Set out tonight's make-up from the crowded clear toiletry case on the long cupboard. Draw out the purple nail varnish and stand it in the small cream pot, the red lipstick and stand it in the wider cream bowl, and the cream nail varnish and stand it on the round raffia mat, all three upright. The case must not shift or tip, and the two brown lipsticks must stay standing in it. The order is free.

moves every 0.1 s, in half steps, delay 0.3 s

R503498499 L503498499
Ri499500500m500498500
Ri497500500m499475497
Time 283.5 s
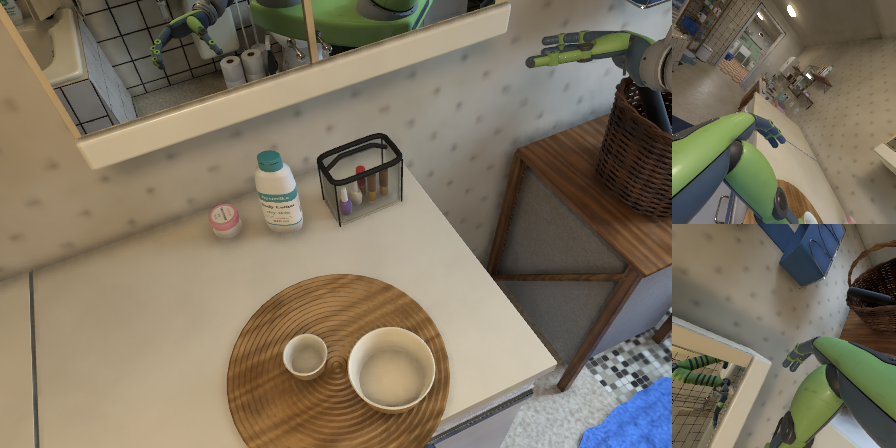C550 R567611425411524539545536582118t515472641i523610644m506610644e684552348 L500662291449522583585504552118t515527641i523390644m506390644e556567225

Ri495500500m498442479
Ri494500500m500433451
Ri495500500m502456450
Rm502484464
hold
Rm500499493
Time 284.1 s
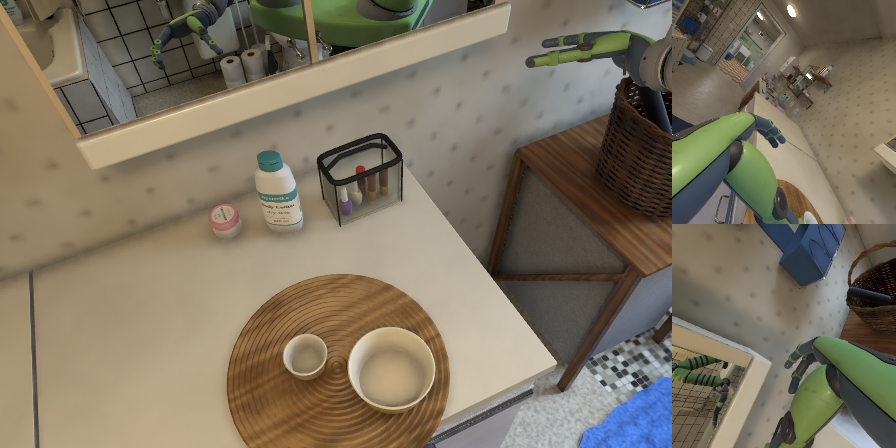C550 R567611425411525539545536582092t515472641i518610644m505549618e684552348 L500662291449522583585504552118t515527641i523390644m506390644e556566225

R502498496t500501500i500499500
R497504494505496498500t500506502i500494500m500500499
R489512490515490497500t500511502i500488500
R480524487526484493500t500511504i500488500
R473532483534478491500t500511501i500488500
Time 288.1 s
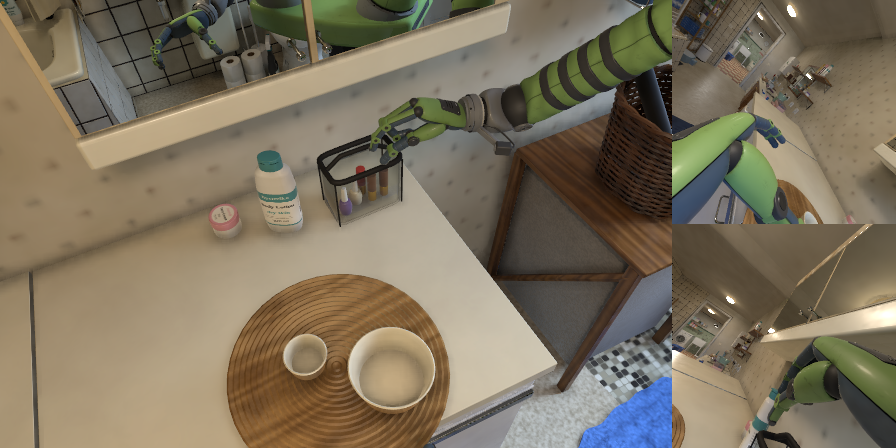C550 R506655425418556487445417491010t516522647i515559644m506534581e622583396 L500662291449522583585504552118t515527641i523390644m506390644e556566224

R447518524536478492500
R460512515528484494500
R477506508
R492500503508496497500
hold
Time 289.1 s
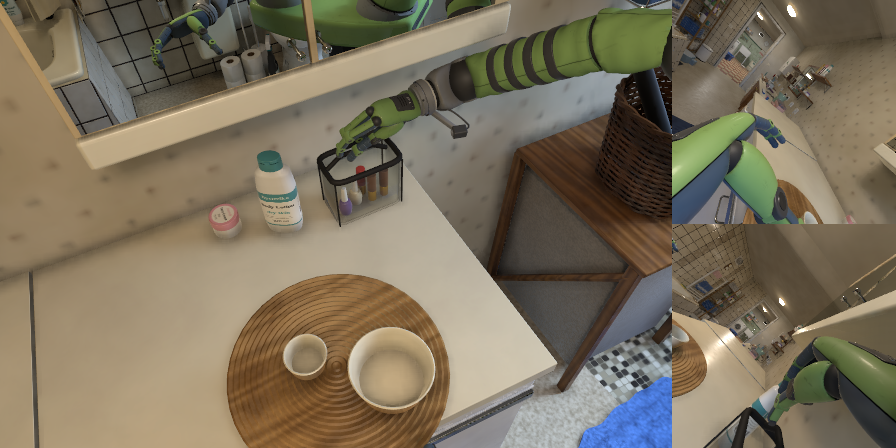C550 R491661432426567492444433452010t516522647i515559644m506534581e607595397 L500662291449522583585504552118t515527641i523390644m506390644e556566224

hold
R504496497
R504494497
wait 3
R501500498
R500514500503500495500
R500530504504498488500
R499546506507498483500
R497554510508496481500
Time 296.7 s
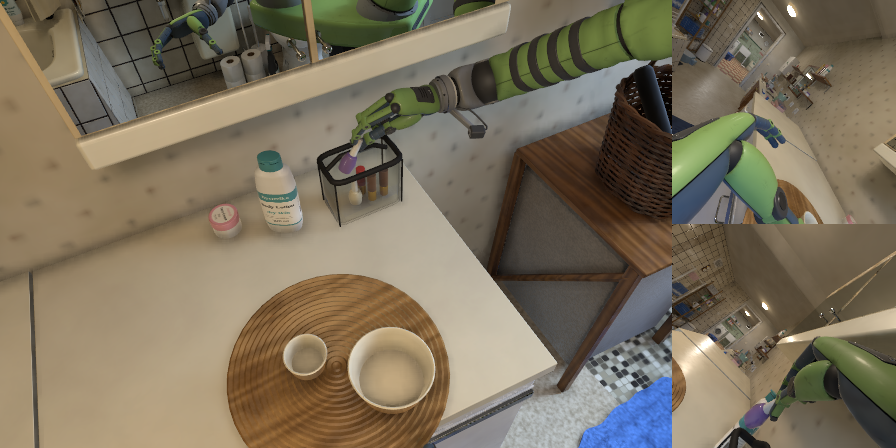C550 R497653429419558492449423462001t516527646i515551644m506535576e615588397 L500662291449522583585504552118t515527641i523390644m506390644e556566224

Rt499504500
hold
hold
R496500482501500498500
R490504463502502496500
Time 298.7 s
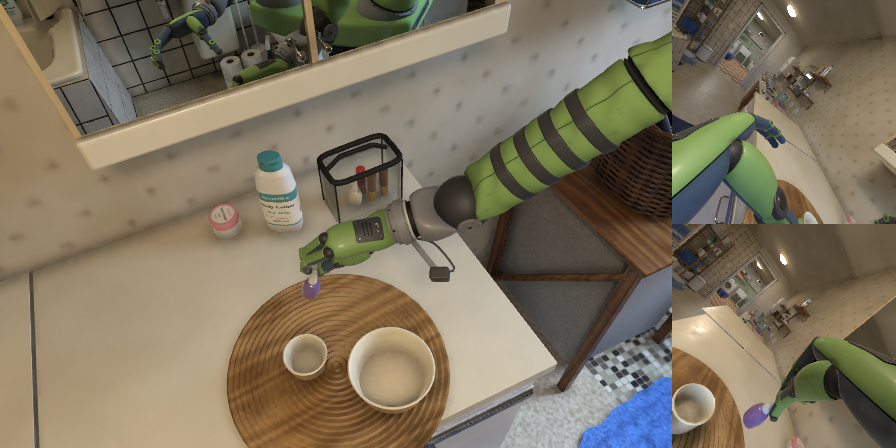C550 R477664367441579517420447470001t516527646i515550644m506535576e603572365 L500662291449522583585504552118t515527641i523390644m506390644e556566224

R484548449504506493500
R493532474502504496500
Rt499503500i501496499
hold
R501500498
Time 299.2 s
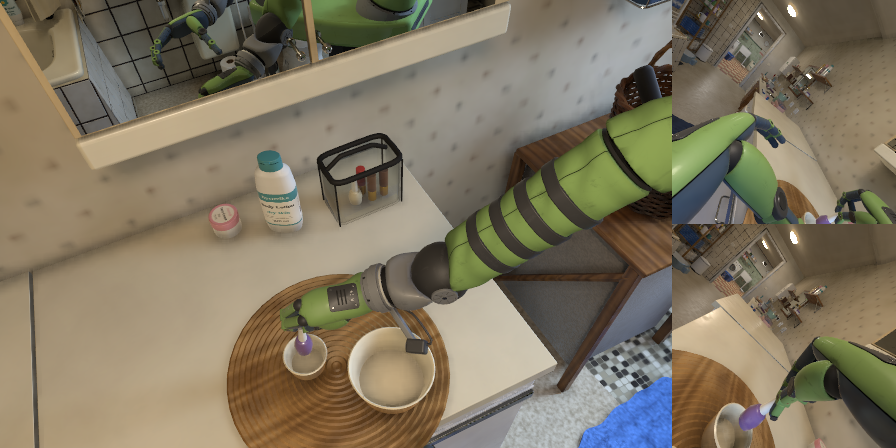C550 R471675350450583523414456474000t516527647i515549644m506535576e591575345 L500662291449522583585504552118t515527641i523390644m506390644e556566224

Rt499504500
hold
Ri500498499
Ri500498499
Rt499503499i499499501m500498505
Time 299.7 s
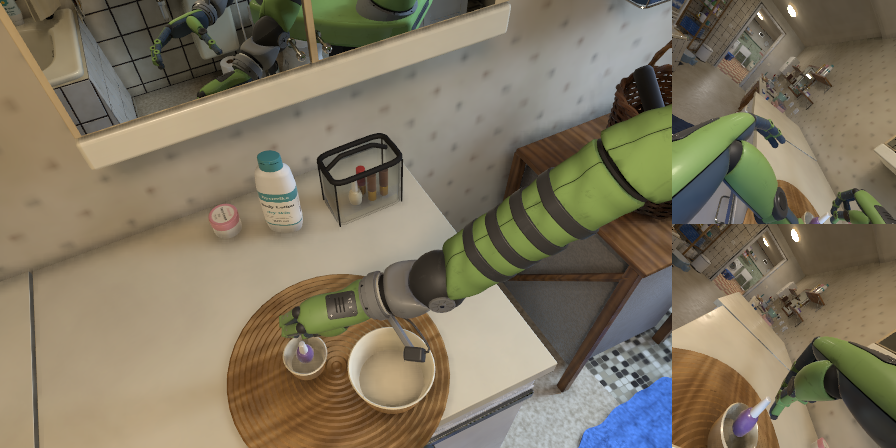C550 R471677349451584524414456475000t516529647i516546643m506535576e590576342 L500662291449522583585504552118t515527641i523390644m506390644e556566224

hold
Rt499504499
R504500502t499505500
Rt498505499
hold
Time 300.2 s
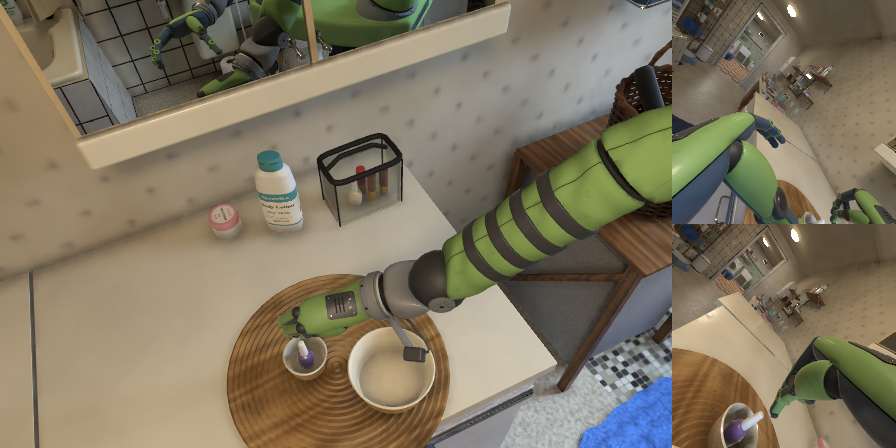C550 R471677349451584524414456475000t516531646i515545644m506534579e590576342 L500662291449522583585504552118t515527641i523390644m506390644e556566224

hold
Rt499501500i501497499
Rt499504500i501494498m500499499
Rm501499496
R502498501496500498500t499503500i500498498m501500497
R501502503488502493500t499497500i500506499m500499500
R500506504477502488500t499489501i500515500m500499502
R498512508469504481500t499487500i500517500m500500502
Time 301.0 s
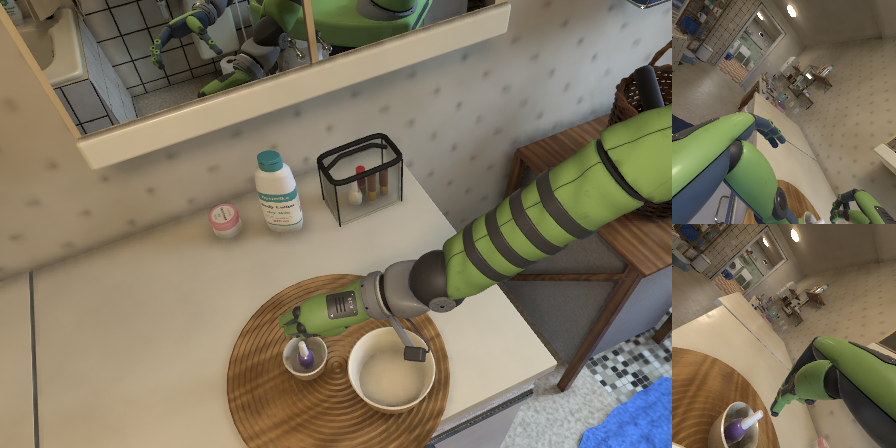C550 R471677349451584524414456475000t516532646i515545644m507534578e590576343 L500662291449522583585504552118t515527641i523390644m506390644e556566224

R499518506467504480500t498490500m500500502
R499524506470504484500i500505500
R502532505477502488500
R503538504
R502540501
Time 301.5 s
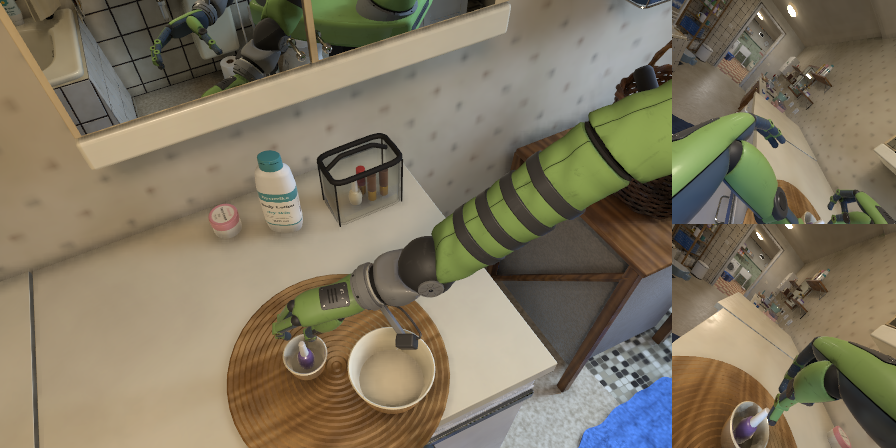C550 R471680349459591511409461483012t516521647i515563643m506533581e590578350 L500662291449522583585504552118t515527641i523390644m506390644e556566224

R502534501
R502526501
hold
hold
hold
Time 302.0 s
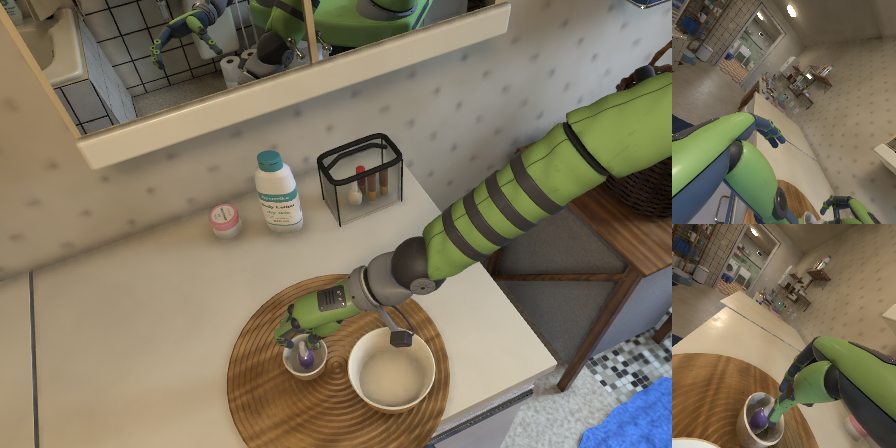C550 R471687350463593504408464487013t516520647i515563644m506532581e588583358 L500662291449522583585504552118t515527641i523390644m506390644e556566224

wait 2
R501498498t499503500i500498500
Rt499505500i500496500
Rt499505500i500496500
Rt499505500i500496500
Rt499504499i500495500
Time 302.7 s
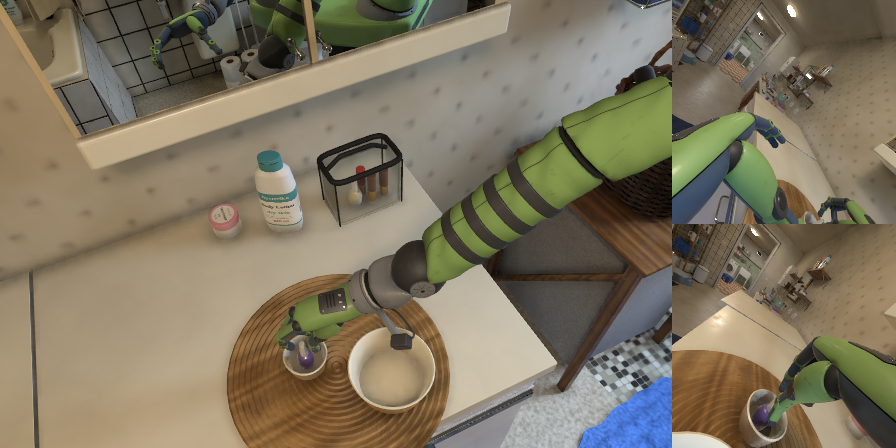C550 R471688350463593504408464486010t516522647i515562644m506532581e587584358 L500662291449522583585504552118t515527641i523390644m506390644e556566224

Rt499504499
Rt499505499i500495500
Rt499501500i500498499
Rt498502500i500496498m500500497
Rm500500496
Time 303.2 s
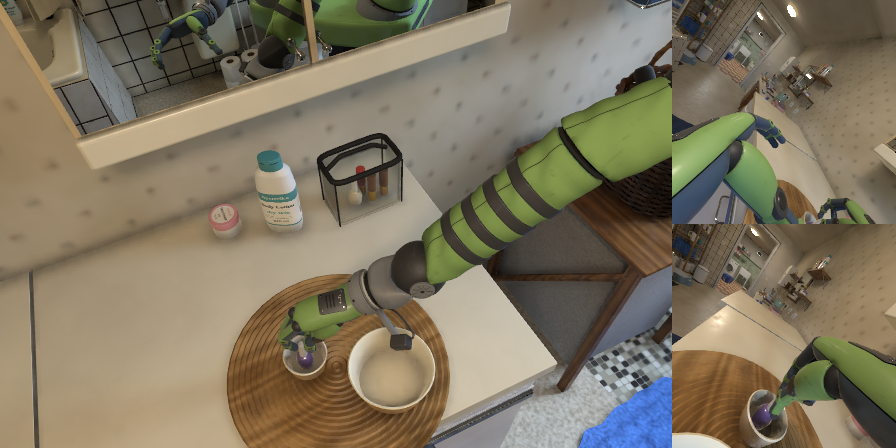C550 R471688350463593504408464486001t516529646i515556644m506533581e587584358 L500662291449522583585504552118t515527641i523390644m506390644e556566224

Rt499505500m500500496
R503498499m500500496
Rm501500496
Rm501500496
hold
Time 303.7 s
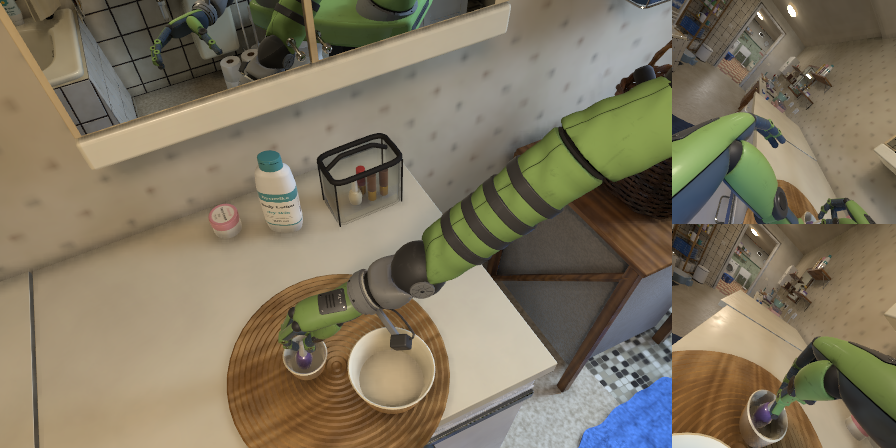C550 R471688350463593504408464486000t516529646i515555643m506534578e587584358 L500662291449522583585504552118t515527641i523390644m506390644e556566224

R503496499
R503490499
R503482499
R502482501
hold
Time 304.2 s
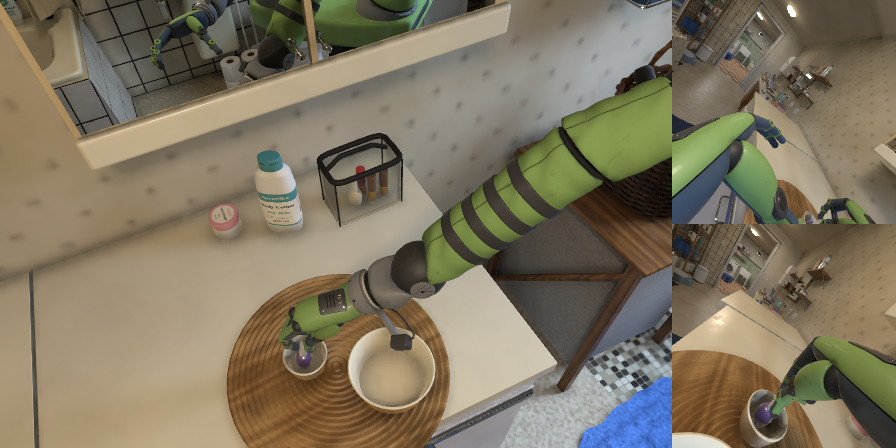C550 R471688349463593504408464486000t516530646i515555643m507534577e587584358 L500662291449522583585504552118t515527641i523390644m506390644e556566224

hold
R501496498
hold
hold
hold
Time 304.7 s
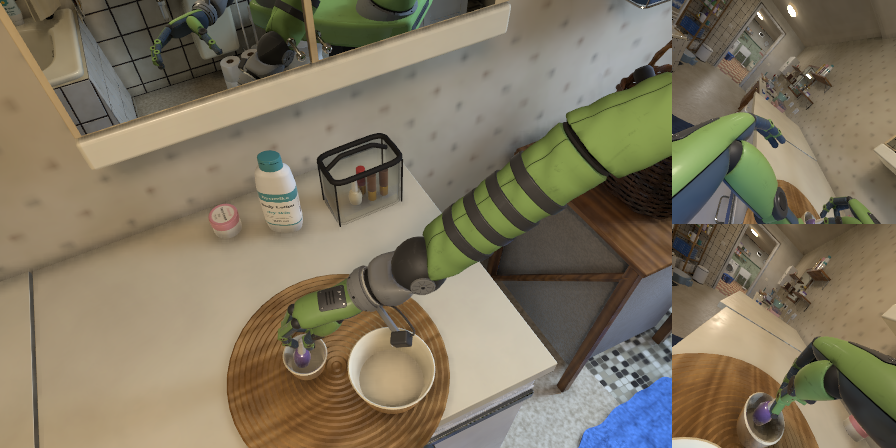C550 R471686350463593504408464486000t516530646i515555643m507534577e588583358 L500662291449522583585504552118t515527641i523390644m506390644e556566224

hold
R502502501501502498500
R502506501500502496500
R502510501501502494500
R502512501500502491500
hold
Rt499503500i500498500m500500497
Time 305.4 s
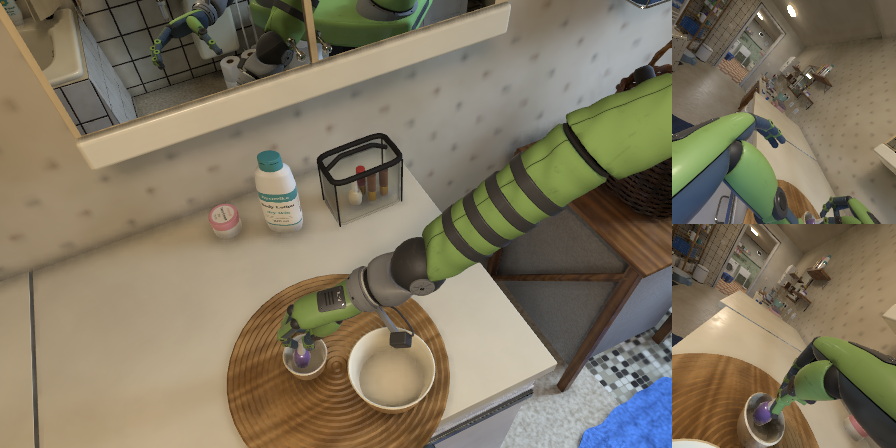C550 R471686349464593504407465487000t516530646i515555643m507534577e588583357 L500662291449522583585504552118t515527641i523390644m506390644e556566224

Rt500501500i500499500m500500499
Rt500499500i500500499m500499500
Rt500498500i500501499m501500500
Rt499498500i500502500m500500499
Rt499497500i500503500
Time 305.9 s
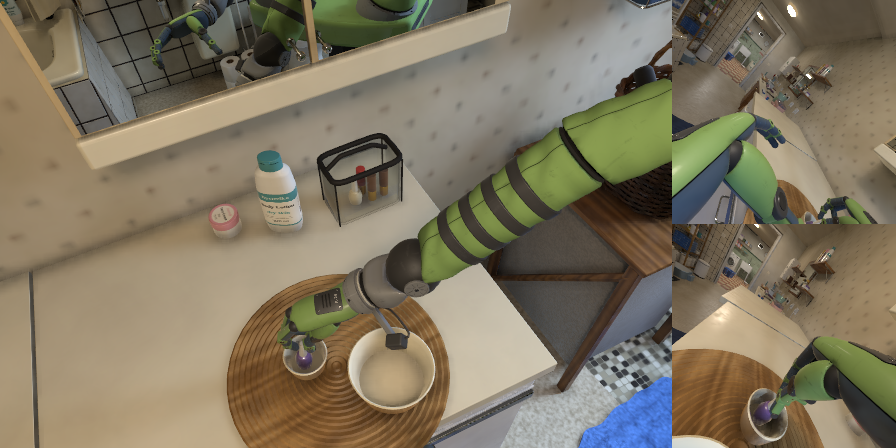C550 R471688350468594505406468488000t516530646i515556644m507534577e587583356 L500662291449522583585504552118t515527641i523390644m506390644e556566224

R502498501t499492500i500506500m500500499
Rt498490500i500508500m500500501
Ri500506501m500500502
Rm500500502
Ri500499500
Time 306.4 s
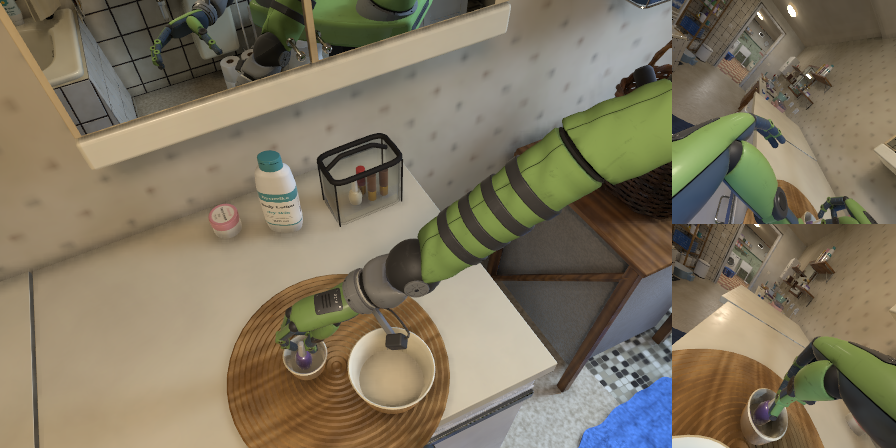C550 R471688350468595505406468488005t517526647i515560643m507533578e587583356 L500662291449522583585504552118t515527641i523390644m506390644e556566224

Rm500501501
Ri500499500
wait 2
R505480498
R509460500
R515428510504498502500
R524408526504498505500
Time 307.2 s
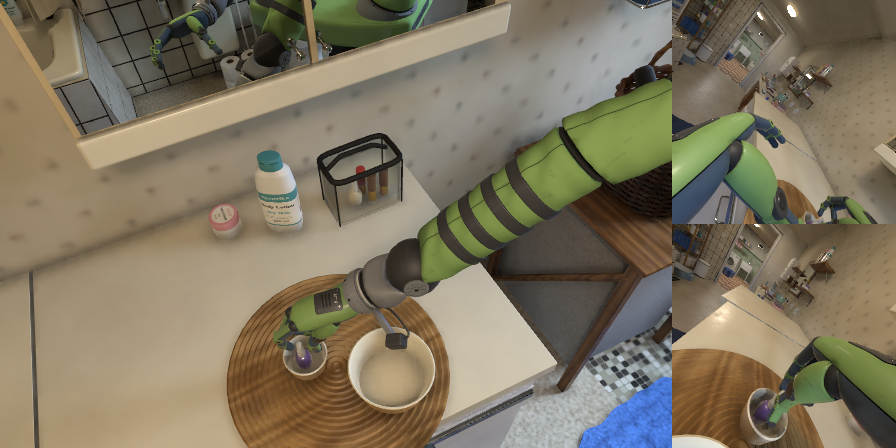C550 R471688350468594505406468488014t516520647i515564644m506533580e587583356 L500662291449522583585504552118t515527641i523390644m506390644e556566224

R533402558510496507500
R541412589514496512500
R544426618519496515500
R546440635520494517500t498503500i500497500
R545448641522492518500i500495500
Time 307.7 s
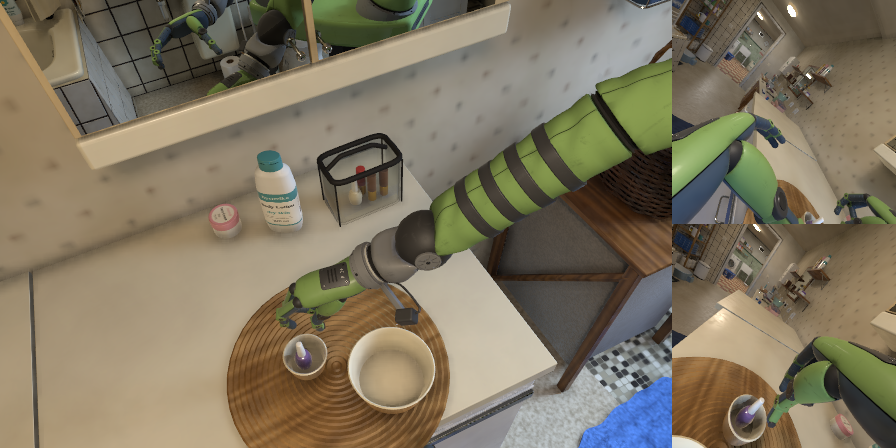C550 R474675354465593507407466485014t516520647i515564644m506533580e594577358 L500662291449522583585504552118t515527641i523390644m506390644e556566224

R548456645522492518500t499503500i500495500
R548460645521492520500t499503500i500497499m500501499
R551464644521490520500t499500500i500498500m500501501e577520597
R552466645521488520500i500499500e580526597
R555470644523488521500t499499500e580532592
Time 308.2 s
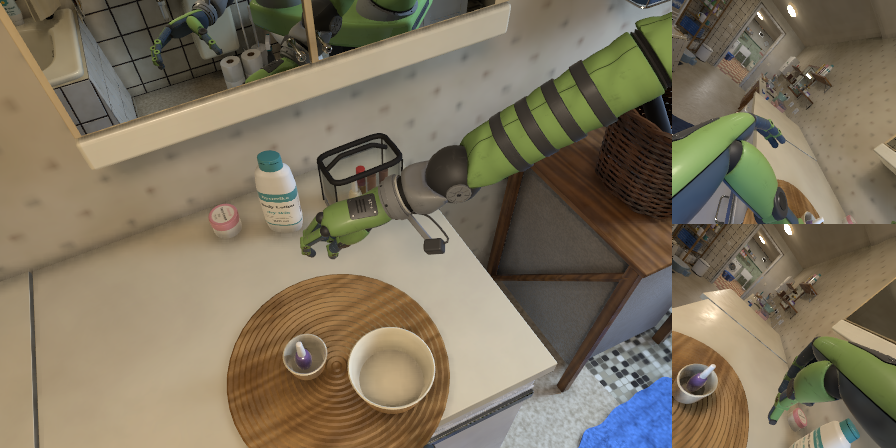C550 R482663381454587518412459476008t516523647i515560644m506533580e608573374 L500662291449522583585504552118t515527641i523390644m506390644e556566224

R557474645523488521500e578538588
R557484645521486520500e571542580
R553494643519486519500
R546506635517484516500
R535518609511486513500
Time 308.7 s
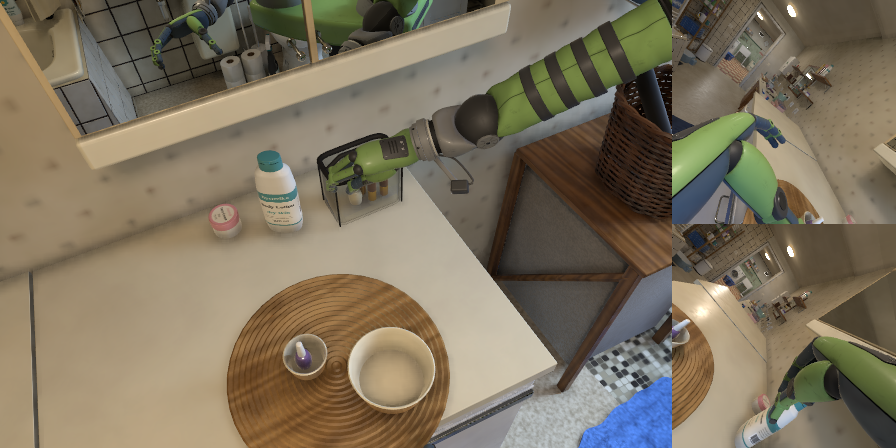C550 R491657409441576527420452464007t516524647i515559644m506533581e623578392 L500662291449522583585504552118t515527641i523390644m506390644e556566224

R523524580507490508500
R512522545504494505500
hold
hold
hold
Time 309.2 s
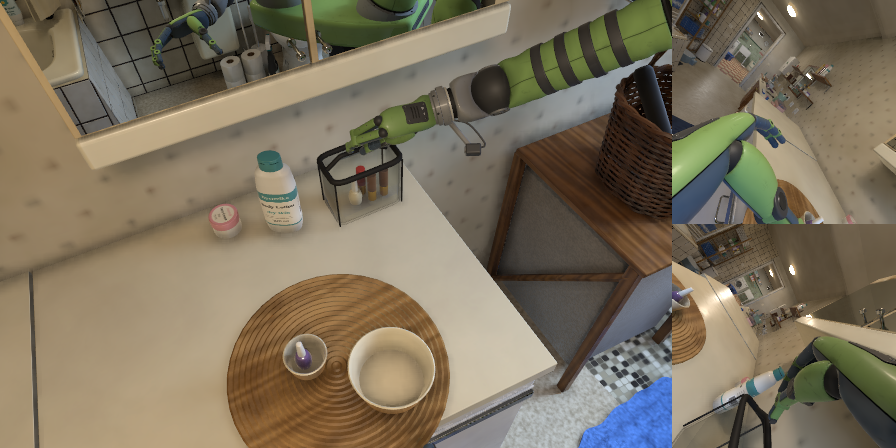C550 R497659432432568527429448453007t516524647i515559644m506533581e631586403 L500662291449522583585504552118t515527641i523390644m506390644e556566224

hold
hold
hold
R498496495
hold
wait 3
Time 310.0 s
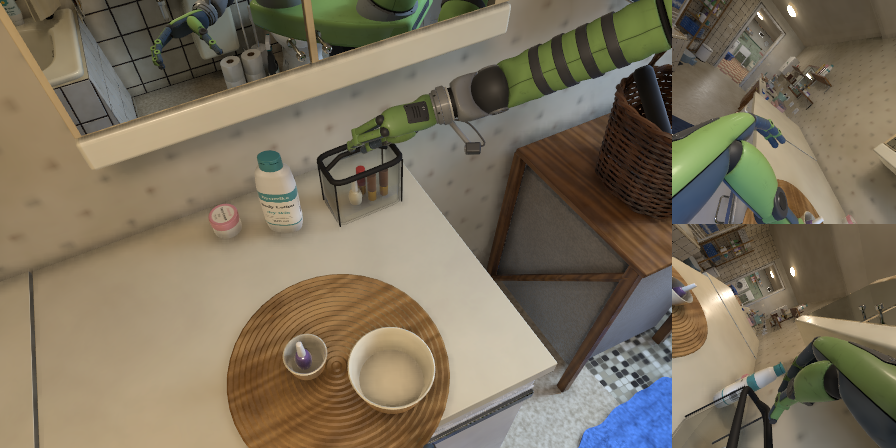C550 R498660434432568528429448452007t516524647i515559644m506533581e630588404 L500662291449522583585504552118t515527641i523390644m506390644e556566224

R500512500497496496500
R497528505495492493500
R494544511493488487500
R493554514492484485500
R492556516491482482500
R494554515491482479500
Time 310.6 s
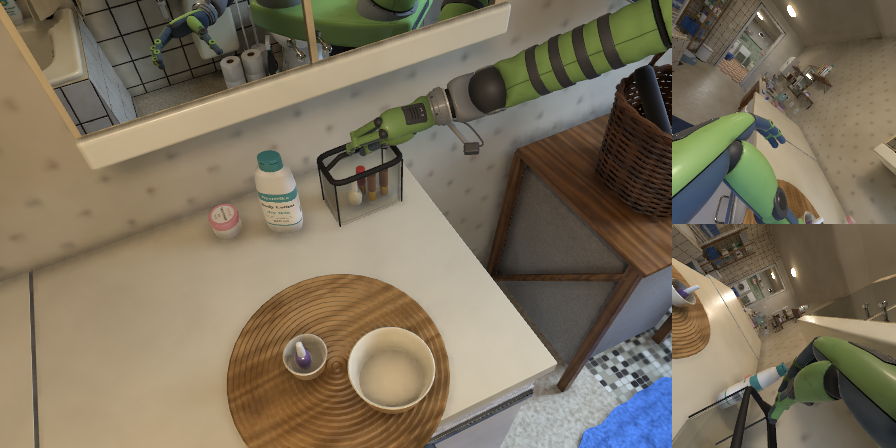C550 R497662434432569525429449451007t516524647i515559644m506533581e629588404 L500662291449522583585504552118t515527641i523390644m506390644e556566224

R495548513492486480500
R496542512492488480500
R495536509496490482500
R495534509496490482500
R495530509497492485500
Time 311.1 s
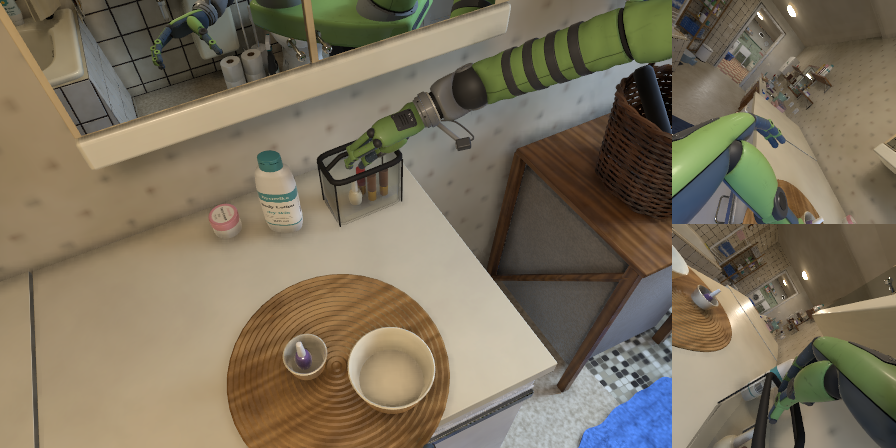C550 R496673437439578514429455446007t516524647i515559644m506533581e620595405 L500662291449522583585504552118t515527641i523390644m506390644e556566224

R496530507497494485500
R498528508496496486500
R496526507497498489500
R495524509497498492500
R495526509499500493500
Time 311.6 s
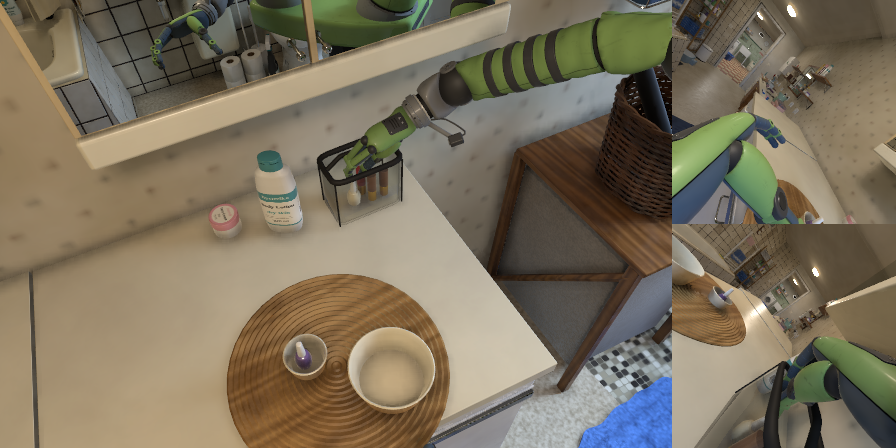C550 R495681439448585508428461443007t516524647i515559644m506533581e612600404 L500662291449522583585504552118t515527641i523390644m506390644e556566224

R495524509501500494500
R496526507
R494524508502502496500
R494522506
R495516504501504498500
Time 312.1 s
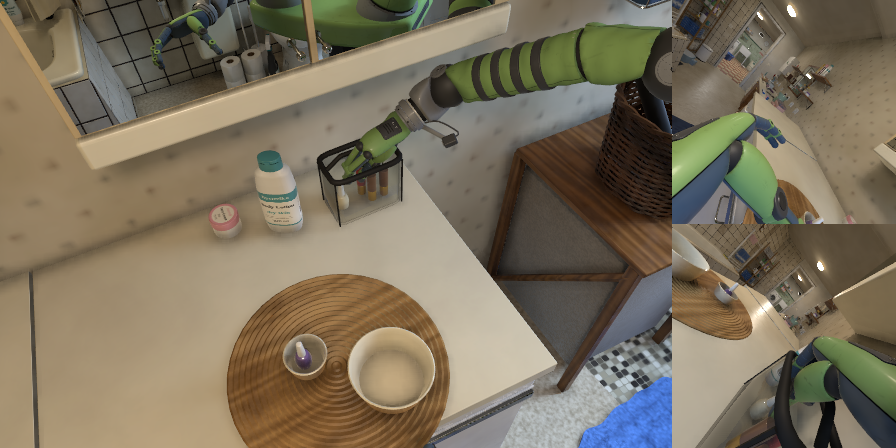C550 R494686440453588506426464443007t516524647i515559644m506533581e607605403 L500662291449522583585504552118t515527641i523390644m506390644e556566224

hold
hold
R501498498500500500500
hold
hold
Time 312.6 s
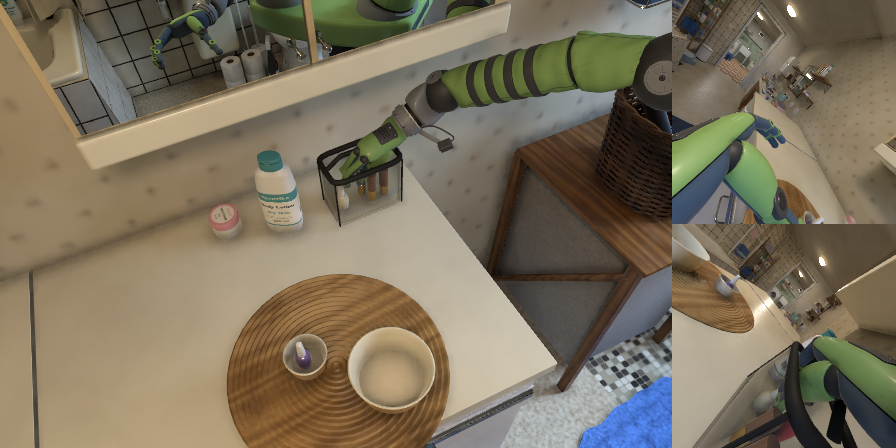C550 R493690442454588508425466444007t516524647i515559644m506533581e605608404 L500662291449522583585504552118t515527641i523390644m506390644e556566224

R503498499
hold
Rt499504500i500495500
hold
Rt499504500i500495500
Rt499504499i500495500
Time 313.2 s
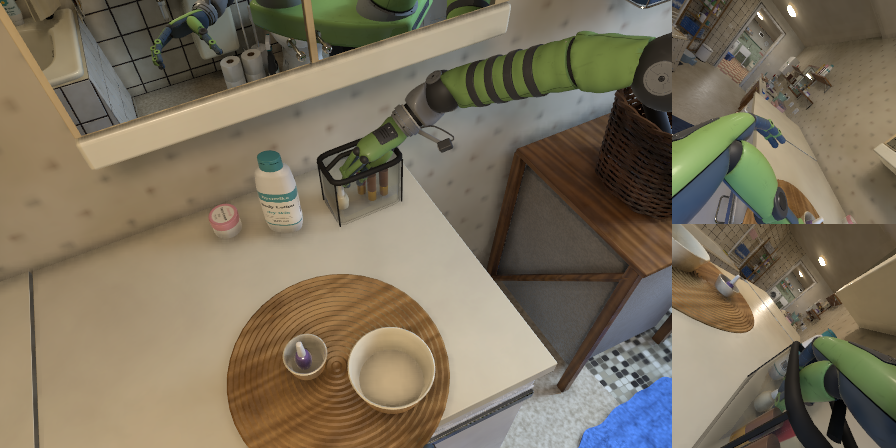C550 R493690442454588507425466444007t516524647i515559644m506533581e605609404 L500662291449522583585504552118t515527641i523390644m506390644e556566224

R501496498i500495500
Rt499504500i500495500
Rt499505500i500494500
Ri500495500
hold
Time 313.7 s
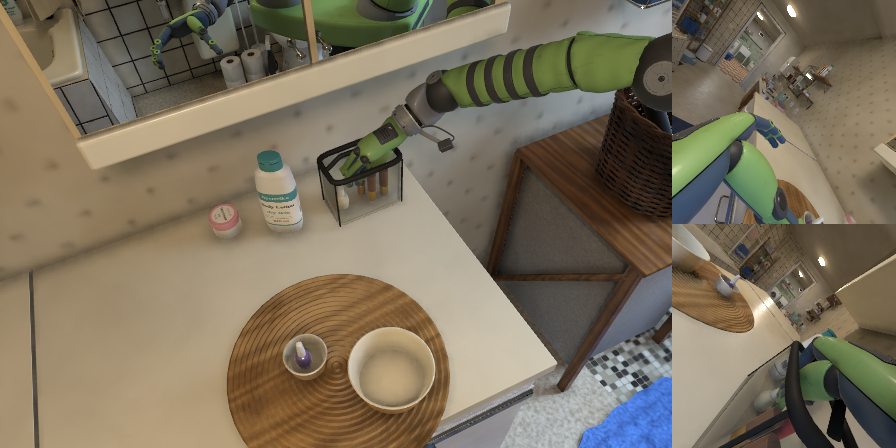C550 R493690442454588507425466444000t516530646i515551644m506534581e605609404 L500662291449522583585504552118t515527641i523390644m506390644e556566224

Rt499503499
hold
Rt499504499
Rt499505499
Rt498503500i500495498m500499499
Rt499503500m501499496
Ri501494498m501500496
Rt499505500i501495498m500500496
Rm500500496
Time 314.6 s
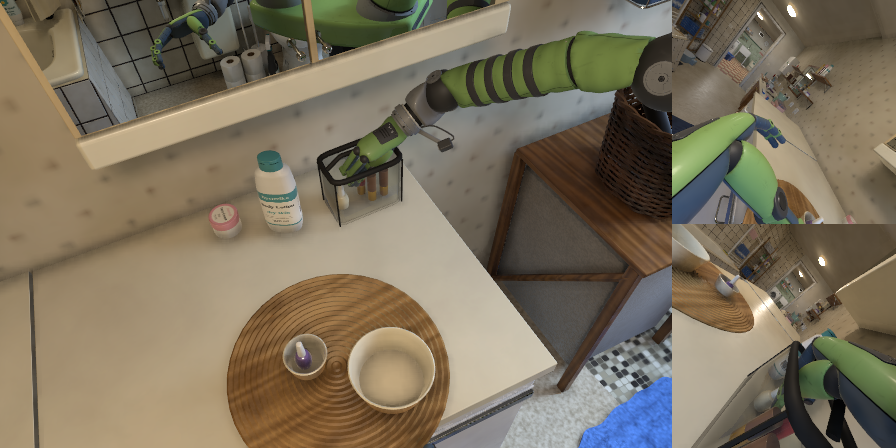C550 R493690442454588507425466444000t516534646i515547645m506534581e605609404 L500662291449522583585504552118t515527641i523390644m506390644e556566224

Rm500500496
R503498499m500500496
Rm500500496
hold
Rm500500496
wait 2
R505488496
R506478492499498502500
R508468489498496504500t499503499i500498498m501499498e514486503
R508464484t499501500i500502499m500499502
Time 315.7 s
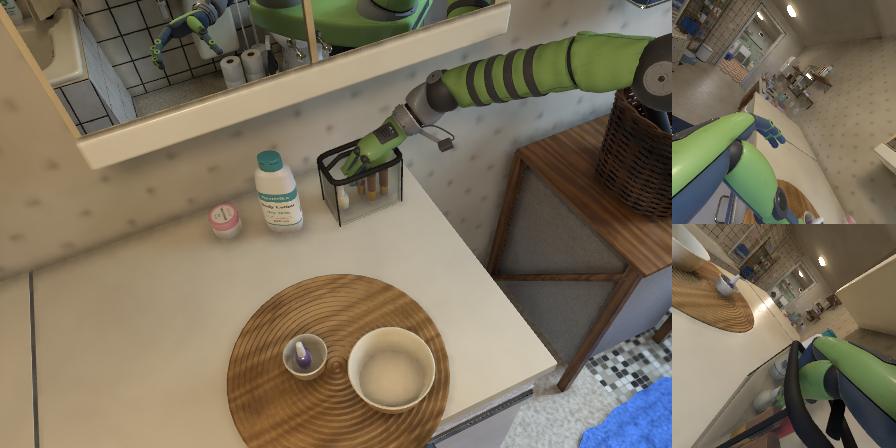C550 R493690442454588507425466444000t516533646i515545644m506535576e605609404 L500662291449522583585504552118t515527641i523390644m506390644e556566224

R506468485499496506500t499494501i500509500m500499504
R501472485501496507500t499499500i500503500
R498476487501496512500t499494500i500507500
R493478487500494513500t499491500i500509500
R490480485500494518500t498491500m500500501
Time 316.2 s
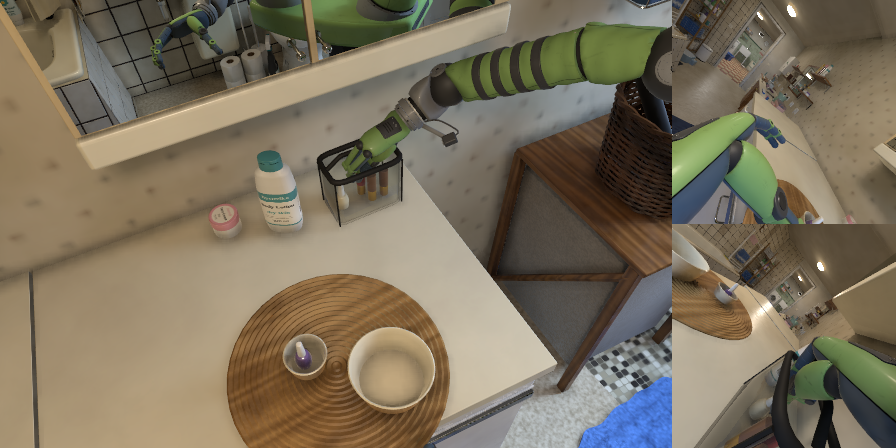C550 R494685440452587506427464443000t517531647i515550644m506534579e608605404 L500662291449522583585504552118t515527641i523390644m506390644e556566224

R490482485500492518500
R491486486501494516500
hold
Rt499498500
hold
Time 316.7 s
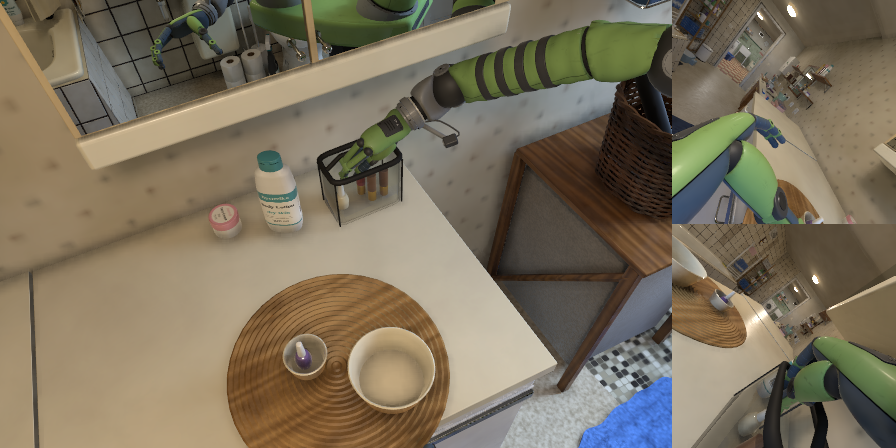C550 R492681438444582504433457440007t516524647i515560644m506533580e610605405 L500662291449522583585504552118t515527641i523390644m506390644e556566224

R501496498500500500500
hold
hold
hold
R497506501501498498500
R494516503501494494500
